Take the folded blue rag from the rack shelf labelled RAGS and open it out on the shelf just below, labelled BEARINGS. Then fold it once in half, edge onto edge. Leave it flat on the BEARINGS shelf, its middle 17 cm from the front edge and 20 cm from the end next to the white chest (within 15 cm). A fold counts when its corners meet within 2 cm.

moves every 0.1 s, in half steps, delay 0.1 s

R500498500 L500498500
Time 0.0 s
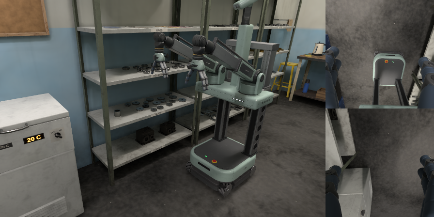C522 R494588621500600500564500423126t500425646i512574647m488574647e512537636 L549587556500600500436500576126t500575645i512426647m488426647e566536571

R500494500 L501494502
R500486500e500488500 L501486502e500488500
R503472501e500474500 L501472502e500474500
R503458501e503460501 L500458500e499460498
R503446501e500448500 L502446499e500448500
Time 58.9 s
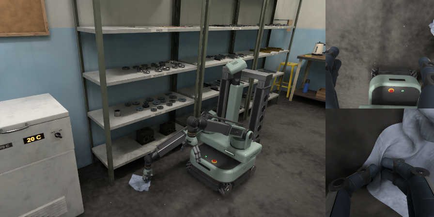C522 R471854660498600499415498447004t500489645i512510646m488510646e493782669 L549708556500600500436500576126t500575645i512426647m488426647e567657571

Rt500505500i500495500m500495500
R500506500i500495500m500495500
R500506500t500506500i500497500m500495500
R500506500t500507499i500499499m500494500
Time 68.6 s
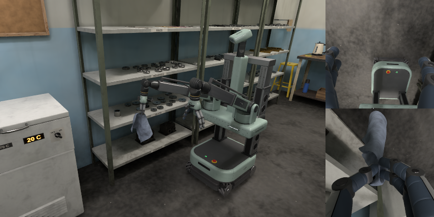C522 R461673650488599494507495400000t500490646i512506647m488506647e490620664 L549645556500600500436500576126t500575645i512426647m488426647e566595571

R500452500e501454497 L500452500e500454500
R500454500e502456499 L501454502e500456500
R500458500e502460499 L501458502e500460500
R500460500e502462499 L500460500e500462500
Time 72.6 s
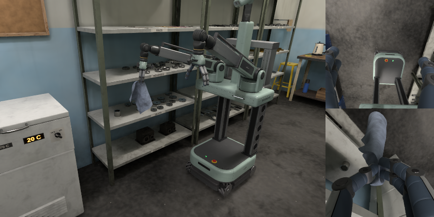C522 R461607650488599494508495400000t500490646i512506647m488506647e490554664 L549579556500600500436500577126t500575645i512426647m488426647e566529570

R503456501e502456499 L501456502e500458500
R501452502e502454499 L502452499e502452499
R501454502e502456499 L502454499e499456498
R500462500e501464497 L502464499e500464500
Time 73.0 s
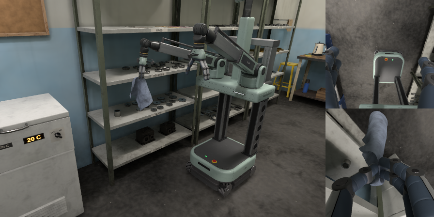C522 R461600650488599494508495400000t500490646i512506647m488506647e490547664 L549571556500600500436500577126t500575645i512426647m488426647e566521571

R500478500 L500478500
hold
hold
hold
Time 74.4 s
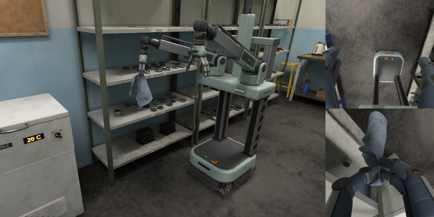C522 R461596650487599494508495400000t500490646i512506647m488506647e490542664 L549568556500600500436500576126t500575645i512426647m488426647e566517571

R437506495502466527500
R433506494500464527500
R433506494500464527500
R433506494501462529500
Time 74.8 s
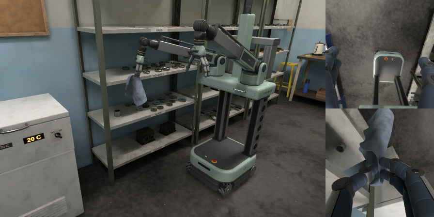C522 R451597649476597492526498403000t500490646i512506647m488506647e488544664 L549568556500600500436500576126t500575645i512426647m488426647e566517571

R433508501501462529500
R435510506501464529500
R432512522500476527500
R428516536500488527500
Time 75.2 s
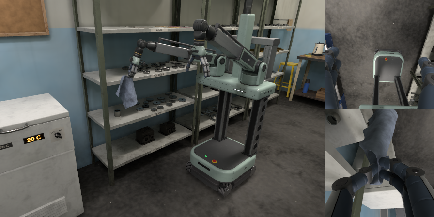C522 R439599649462591485547505412000t500490646i512506647m488506647e484548667 L549568556500600500436500576126t500575645i512426647m488426647e566517571

R426520549498498526500
R429522559497502524500
R436518569498506520500
R446512574497508516500
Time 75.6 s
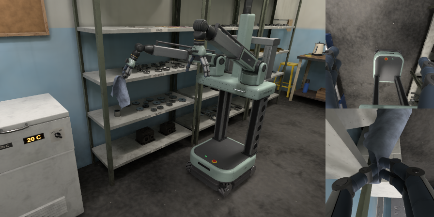C522 R425603657449585483550512414000t500490646i512506647m488506647e479555675 L549568556500600500436500576126t500575645i512426647m488426647e566517571

R458508579497512509500
R468502582497516505500
R474498582496518501500
R476498588496520499500
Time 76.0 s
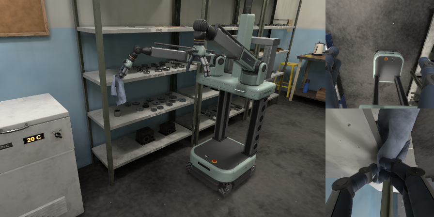C522 R417605670443581485543514411000t500489647i512508647m488506647e476559686 L549568556500600500436500576126t500575645i512426647m488426647e566517571

R477498590496520499500
R480496586496518499500
R484494585496520499500
R486492587494522500500
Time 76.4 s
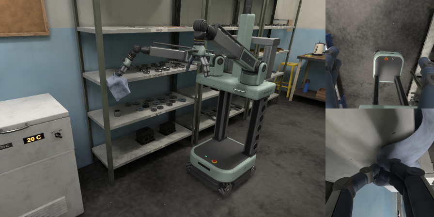C522 R412604686442581489533511406000t500491646i512505646m488505647e473559697 L549568556500600500436500577126t500575645i512426647m488426647e566517571

R489490588494526500500
R490490587491526499500
R492490587491524499500
R493490582491522499500
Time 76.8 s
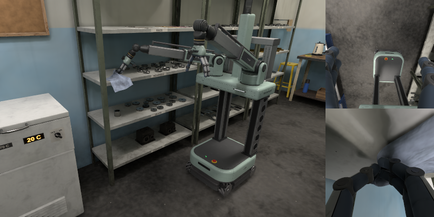C522 R410603701441580494519507402000t500492646i512505646m488505647e471558707 L549568556500600500436500576126t500575645i512426647m488426647e566517571

R495492556494516500500
R499494528
hold
hold
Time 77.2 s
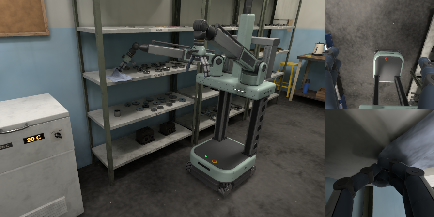C522 R409602712441581497508502400000t500492646i512505646m488505647e470557715 L549568556500600500436500576126t500575645i512426647m488426647e566517571

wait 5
R502496499
hold
hold
R502498499
hold
R502502499t500510494i500495497m500494496
R502504499t500496498i500507500m500507499
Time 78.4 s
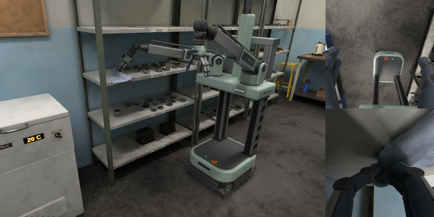C522 R409602712441580497508503400000t500492646i512505646m488505647e470557715 L549568556500600500436500576126t500575645i512426647m488426647e566517571

R502508499t500485500i500517501m500517500
R500506500t500483500i500518501m500519501
R500504500t500486501
Rt500494500m500507500
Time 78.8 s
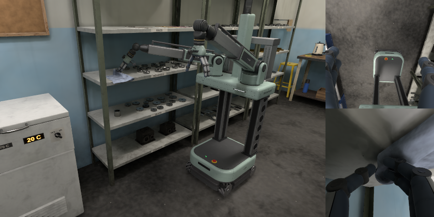C522 R409604712441581497508503400018t500481645i512517647m488517646e470558715 L549568556500600500436500576126t500575645i512426647m488426647e566517571

Ri500502500m500502500
hold
hold
R501472496
R500448487
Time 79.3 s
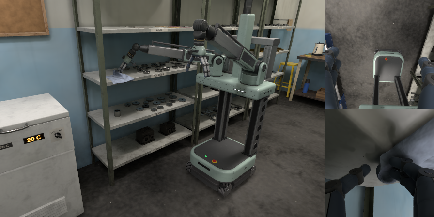C522 R409604712441581497508503400030t500476645i512523647m488523647e470558715 L549568556500600500436500576126t500575645i512426647m488426647e566517571

R500440466501496504500
R499452444500492506500
R497476415500484513500
R498494396499480517500
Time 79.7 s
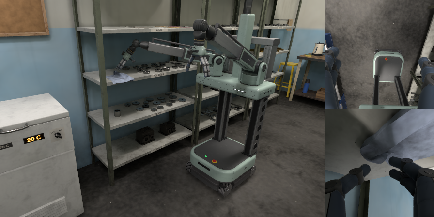C522 R409595706439579495511503401030t500476645i512523647m488523647e470552712 L549568556500600500436500576126t500575645i512426647m488426647e566517571

R498510383500478519500
R498514383498478520500
R497520394499480517500
R497528413498484513500
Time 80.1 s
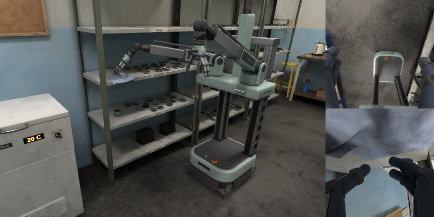C522 R408596686432572487524504403030t500476645i512523647m488523647e473555699 L549568556500600500436500577126t500575645i512426647m488426647e566517571

R497540438
R497544459499496504500
R498534482
hold
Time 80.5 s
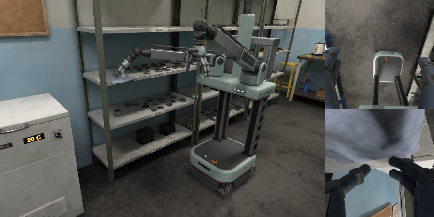C522 R407604675429568483529505404030t500476645i512523647m488523647e474563691 L549568556500600500436500576126t500575645i512426647m488426647e566517571

R502502499
R502498499
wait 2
R502500499
R502502499
R500506500
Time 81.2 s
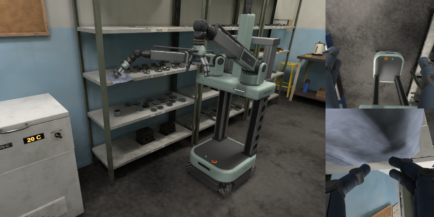C522 R407605674429568483529506404030t500476645i512523647m488523647e474565690 L549568556500600500436500576126t500575645i512426647m488426647e566517571

R500506500
R501506502
R503506501
R502506499
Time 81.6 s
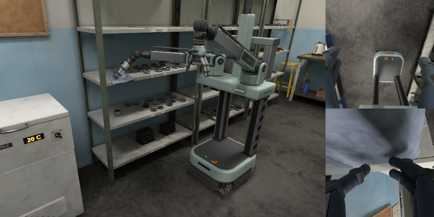C522 R407606674429568483529506404030t500476645i512523647m488523647e474567690 L549568556500600500436500577126t500575645i512426647m488426647e566517571

R502506499
R500506500
R500508500
R500498500
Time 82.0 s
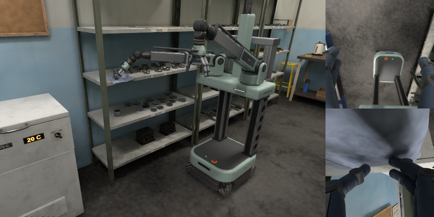C522 R407607674429568483529505404030t500476645i512522646m488523647e475568690 L549568556500600500436500576126t500575645i512426647m488426647e566517571

Ri500501501
hold
Ri500502501
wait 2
R508498506
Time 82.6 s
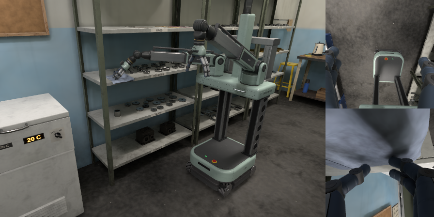C522 R407607674429568483529505404030t500476645i512522647m488523647e474567690 L549568556500600500436500577126t500575645i512426647m488426647e566517571

R526498523
R547500540
R561500552i500501500
R566500554
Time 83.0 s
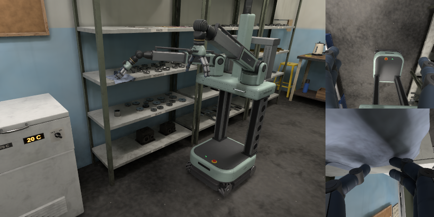C522 R412607678429568483529505404031t500476645i512524647m488523647e478567693 L549568556500600500436500576126t500575645i512426647m488426647e566517571

R566500554
R564500555
R564500555
R558500550i500499500
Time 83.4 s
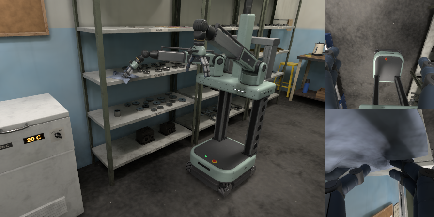C522 R423607688429568483529505404031t500476645i512524647m488523647e490568701 L549568556500600500436500576126t500575645i512426647m488426647e566517571

R540500531
R518500515
hold
hold
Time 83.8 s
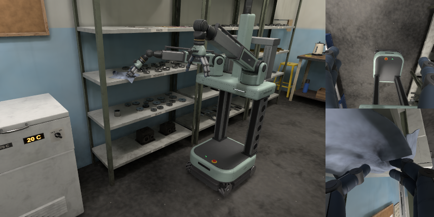C522 R429607693429568482529505404031t500476645i512524647m488523647e498568707 L549568556500600500436500576126t500575645i512426647m488426647e566517571

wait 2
Ri500499499
hold
R499500503i500498499
R496500506i500499500
R494500508
R492500509
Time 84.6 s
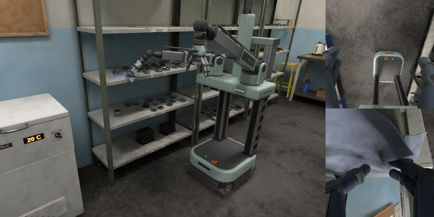C522 R429607694429568483529505404030t500476645i512523646m488523647e497568707 L549568556500600500436500577126t500575645i512426647m488426647e566517571

R494500506
Ri500499501
hold
hold
R505476496503500501500t500493500i500508501m500507500
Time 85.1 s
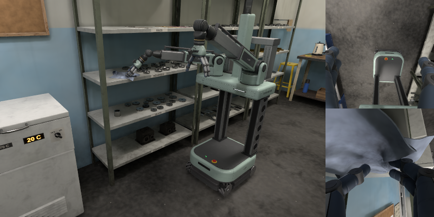C522 R428607695429568482529505404030t500476645i512522647m488523647e496568708 L549568556500600500436500576126t500575645i512426647m488426647e566517571

R511458490508502504500t500490500i500513500m500510500
R518456477520504510500i500511500m500509500
R523472467533506519500i500506499
R525488460543508524500i500501500
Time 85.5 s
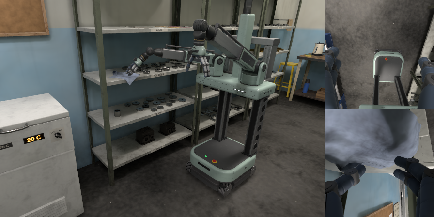C522 R430602693427567488527513405049t500467645i512533647m488532647e499564705 L549568556500600500436500576126t500575645i512426647m488426647e566517571

R526496458547508527500
R526498458549510526500
R526498458549510526500
R526498458549510526500
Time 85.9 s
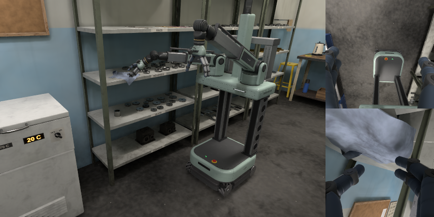C522 R434601686417555510518543412050t500466645i512533647m488533647e508568690 L549568556500600500436500577126t500575645i512426647m488426647e566517571

R525500460548508524500
R524504465549510520500
R521508468549514514500
R519510469549518507500
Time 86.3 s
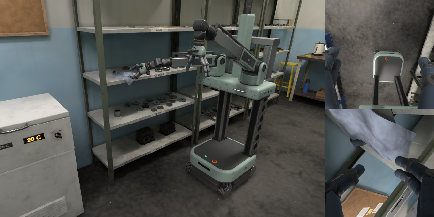C522 R439601680412538529506569428050t500466645i512533647m488533647e514577675 L549568556500600500436500576126t500575645i512426647m488426647e566517571

R518512471549522503500
R519514473548522499500
R517516475549524497500
R516520478549524497500
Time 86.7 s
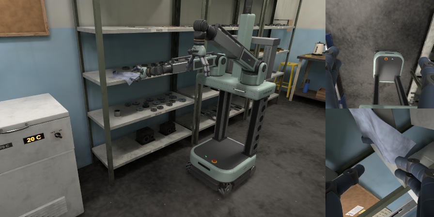C522 R442604675416525549497587451050t500466645i512533647m488533647e514586660 L549568556500600500436500576126t500575645i512426647m488426647e566517571

R514522479549524497500
R512528484547524495500
R508534487546526493500
R502546493544530492500
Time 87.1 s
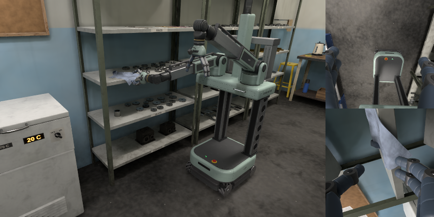C522 R444607672424511564494597476050t500466645i512533647m488533647e511597647 L549568556500600500436500577126t500575645i512426647m488426647e566517571

R497552499541530491500
R496538501527522493500
hold
R501504502
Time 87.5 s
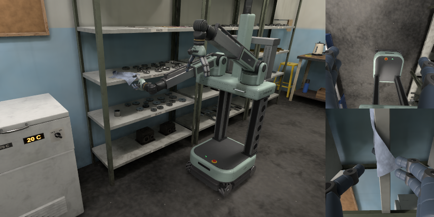C522 R444615672437497577498600502050t500466645i512533647m488533647e503611639 L549568556500600500436500576126t500575645i512426647m488426647e566517571

R501498502500500500500
hold
R500500500503498501500
R496510501509494510500
R490522503518488517500
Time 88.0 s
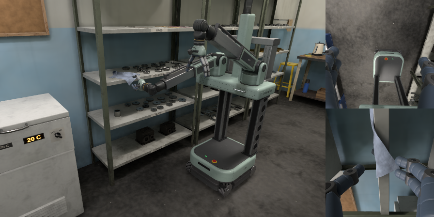C522 R444616672437496578498600503050t500466645i512533647m488533647e502612639 L549568556500600500436500576126t500575645i512426647m488426647e566517571

R487532506524482524500
R485534507527480525500
R478528518524484524500
R471520528521488518500
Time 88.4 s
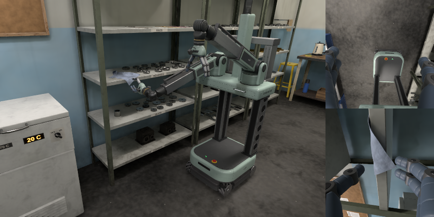C522 R442620672433482572487598513050t500466645i512533647m488533647e503625643 L549568556500600500436500577126t500575645i512426647m488426647e566517571

R467506534516492516500
R470490531512494511500
R482474521507496508500
R495464510
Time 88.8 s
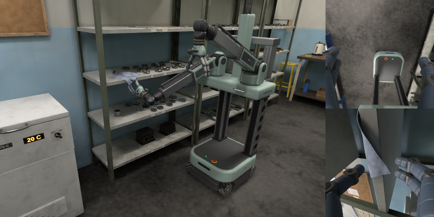C522 R437622677431464563474593524050t500466645i512533647m488533647e499634651 L549568556500600500436500576126t500575645i512426647m488426647e566517571

R508468493
R517480480497500499500t500505500i500494500m500495500
R521482474493504492500
R517476475487508487500t500510500i500489500m500489500
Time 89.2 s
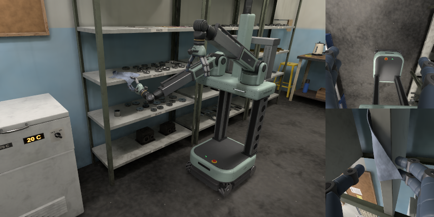C522 R437617677431462562472593525049t500466645i512532647m488533647e499631651 L549568556500600500436500576126t500575645i512426647m488426647e566517571

R513468481481510481500t500502500i500498500m500498500
R508466487477512476500t500507499i500494499m500494499
R502464493475514475500t500505500i500495500m500495500
R500464494473514475500t500505500
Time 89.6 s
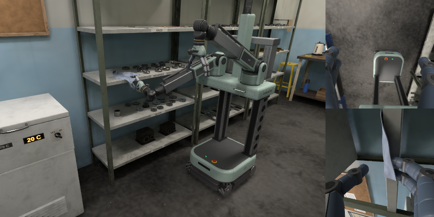C522 R439613674431476569483597517035t500473645i512525647m488526647e501620645 L549568556500600500436500577126t500575645i512426647m488426647e566517571

R499474496482510483500t500500501i500499500m500499500
R499486498t500506498i500494498m500495498
R500496500497502497500t500501500i500499500m500499500
Rt500505498i500495499m500496499
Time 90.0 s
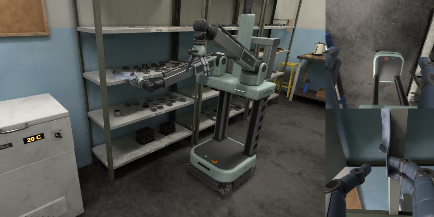C522 R439609673434492575495600506026t500477645i512520646m488521646e500608641 L549568556500600500436500576126t500575645i512426647m488426647e566517571

Rt500508498i500494499m500494499
Rt500503501i500496501m500497501
R501500502t500501502i500497501m500497501
R501504502t500501502i500497501m500498501
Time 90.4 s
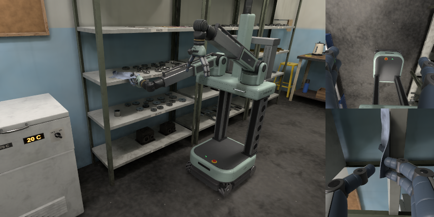C522 R439609673434493575496600505013t500485644i512515646m488516645e499608641 L549568556500600500436500576126t500575645i512426647m488426647e566517571

R501506502t500504500i500495500m500496500
R500506500t500505500i500495500m500495500
R500506500t500505500i500495500m500495500
R500506500t500504500i500495500m500495500
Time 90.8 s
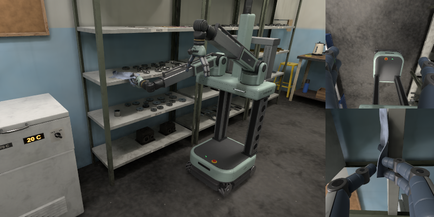C522 R439610673434493575496600505008t500487645i512511647m488513646e499609641 L549568556500600500436500576126t500575645i512426647m488426647e566517571

Rt500505500i500494500m500495500
Rt500505500i500494500m500495500
Rt500505500i500494500m500495500
Rt500506500i500494499m500494500
